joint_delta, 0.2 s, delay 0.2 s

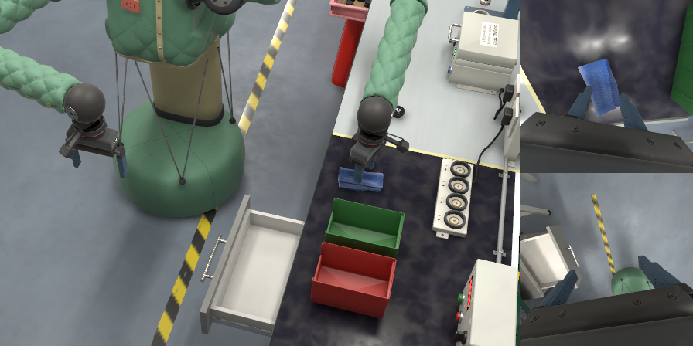R joints 100 10 -86 80 98 -97 70, 810 156 929, 0 0 -100, 0 -100 0, 110. L joints 21 110 -34 105 105 -75 73, 532 766 807, 0 0 -100, 93 -36 0, 50. Torso joints 430. Camera 1787 811 2172, -64 -17 -75, -27 96 1

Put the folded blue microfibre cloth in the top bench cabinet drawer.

L515492494501493489328500
